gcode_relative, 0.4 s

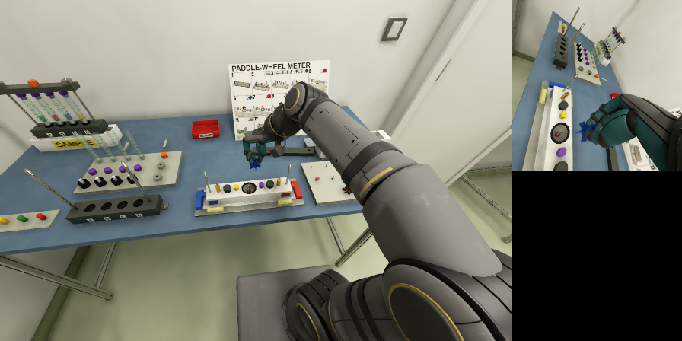R 391 106 168, 0 -1 -100, 66 75 -1, 4, tips 13 31 104, 20 47 106, 5 48 105. Base. Head -7 47. Camera 18 149 529, 68 -8 -73, -12 -99 0

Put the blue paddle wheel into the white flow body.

G91 G1 X0.0 Y9.0 Z-51.9 A0.2 B-0.3 C0.0 S0.0
